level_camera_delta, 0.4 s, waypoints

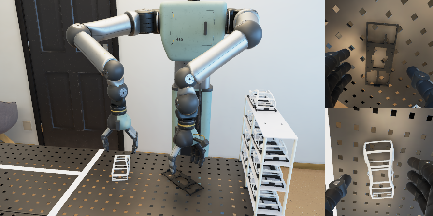R -168 509 984, -1 100 0, 100 1 6, 90, tips 0 -54 145, 23 53 147, 0 53 146, -23 53 146. L 81 517 865, 0 100 0, -80 0 -60, 91, tips 0 55 145, 23 -53 147, 0 -53 147, -23 -53 147. Camera 594, 0 33 94, 100 0 0

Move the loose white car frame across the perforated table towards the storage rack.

R501529479500500500487t500506500i500492500m500491500r500491500 L500500500500500500501t500500500i500500500m500500500r500500500
